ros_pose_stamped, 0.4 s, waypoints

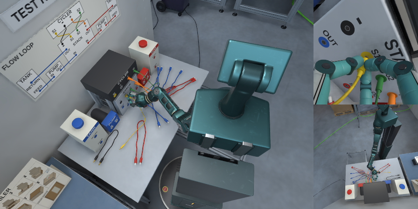R 350 528 978, 23 92 -32, 88 -6 47, 4, tips 0 -13 151, 5 3 147, -11 6 151. Base. Camera -257 102 2055, 47 18 -86, 25 -96 -6
pose: {position: {x: 0.3505, y: 0.5284, z: 0.9781}, orientation: {x: -0.494, y: -0.646, z: -0.535, w: 0.228}}
gripper: {position: 0.0044}
thumb: {thumb_x: 0.0000, thumb_y: -0.0126, thumb_z: 0.1515}
index: {index_x: 0.0052, index_y: 0.0030, index_z: 0.1467}
middle: {middle_x: -0.0111, middle_y: 0.0064, middle_z: 0.1511}
base: {forward: 0.0000, left: 0.0000, turn_left: 0.000}

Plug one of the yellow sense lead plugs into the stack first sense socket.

pose: {position: {x: 0.3546, y: 0.5440, z: 0.9781}, orientation: {x: -0.494, y: -0.646, z: -0.536, w: 0.227}}
gripper: {position: 0.0031}
thumb: {thumb_x: -0.0010, thumb_y: 0.0083, thumb_z: 0.1390}
index: {index_x: -0.0057, index_y: -0.0035, index_z: 0.1382}
middle: {middle_x: 0.0122, middle_y: -0.0108, middle_z: 0.1328}
base: {forward: 0.0002, left: 0.0000, turn_left: 0.000}
